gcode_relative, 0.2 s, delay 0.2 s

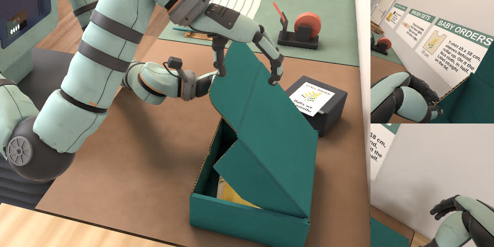R 598 -185 326, 23 14 -96, 96 -18 20, 66, tips 13 0 105, 18 79 105, 3 79 105. L 585 13 154, 93 -37 -8, -37 -93 0, 0, tips 13 -32 104, 18 -45 105, 3 -45 106. Base. Camera 657 -693 642, -22 74 -63, 96 28 0

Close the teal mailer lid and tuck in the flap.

T1 G91 G1 X4.2 Y26.1 Z-4.1 A-2.4 B1.5 C2.0 S66.5
T2 G91 G1 X0.0 Y0.0 Z0.0 A0.0 B0.0 C0.0 S0.0
